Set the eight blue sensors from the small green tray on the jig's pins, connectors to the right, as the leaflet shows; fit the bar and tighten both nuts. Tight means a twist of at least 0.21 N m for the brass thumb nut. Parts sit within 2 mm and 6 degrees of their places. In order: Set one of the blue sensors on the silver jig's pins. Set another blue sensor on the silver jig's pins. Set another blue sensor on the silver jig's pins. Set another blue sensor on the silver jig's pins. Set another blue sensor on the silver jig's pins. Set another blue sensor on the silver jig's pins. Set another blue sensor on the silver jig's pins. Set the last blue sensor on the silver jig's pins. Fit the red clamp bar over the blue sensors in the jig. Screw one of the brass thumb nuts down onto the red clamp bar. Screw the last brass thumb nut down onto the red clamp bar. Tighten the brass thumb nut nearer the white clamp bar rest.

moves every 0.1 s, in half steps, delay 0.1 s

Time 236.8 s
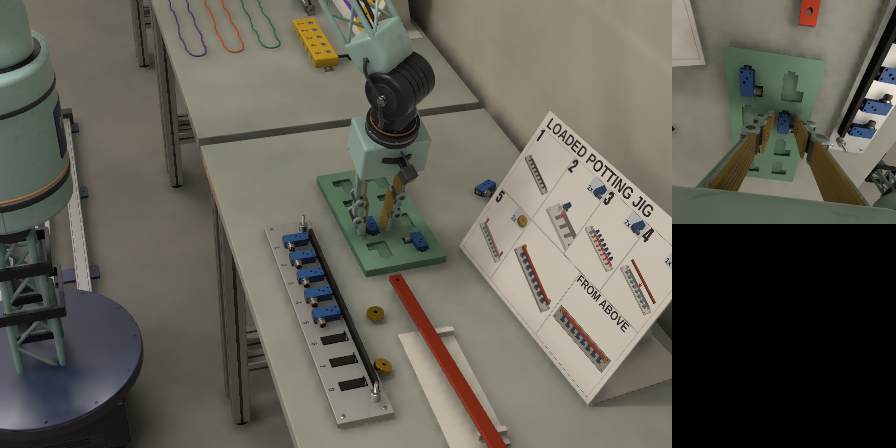C537 R527765605493597524404501471039e465592617

R500500500
hold
hold
hold
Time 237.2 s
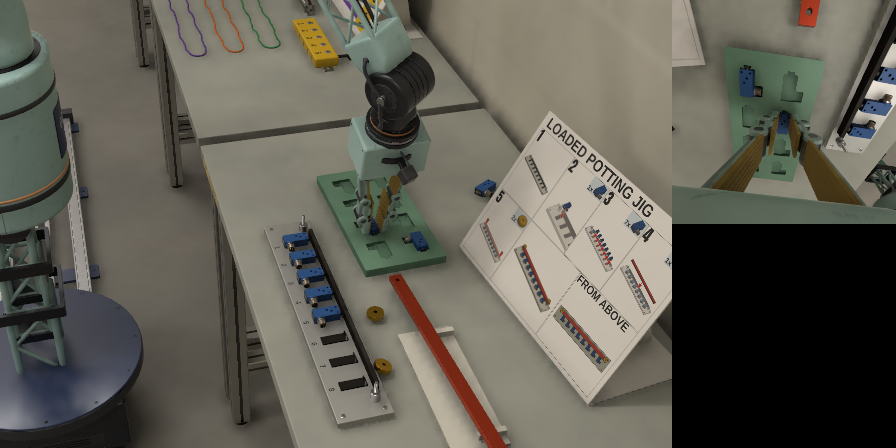C537 R527765605493597524404500471020e465592617

hold
R500496500
R500490500
R499474498
R498458494500496500500
R495448482499488498500
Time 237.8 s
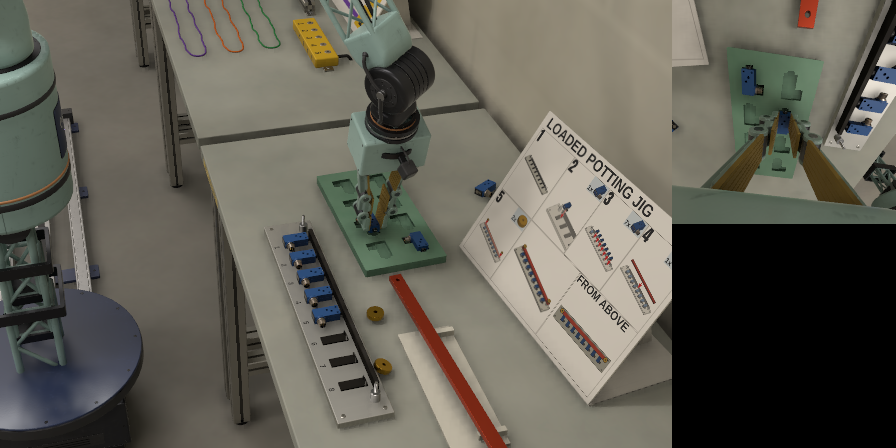C537 R526760604493597524405501470020e462588618

R494448466499478498500
R488464443496466498500
R485484424494454499500
R481496411494446499500
